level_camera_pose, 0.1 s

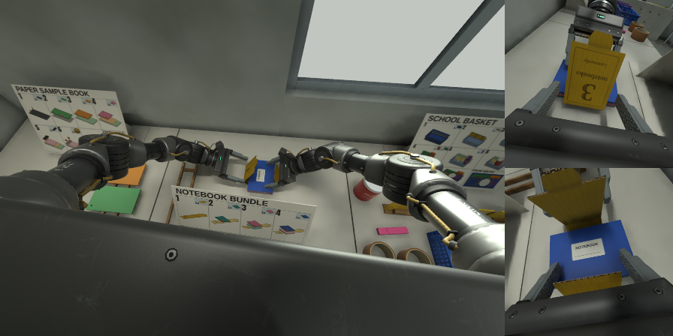R 69 782 387, -71 70 8, 11 0 99, 99. L -38 756 397, 89 44 -11, -12 0 -99, 94. Base. Head 9 62. Camera 823, 0 88 47, 100 0 0
R517696347429570508511500599099 L491689349589544489488500401094 B500500500 E500500

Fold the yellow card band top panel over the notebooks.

L491689349590543489488500401094
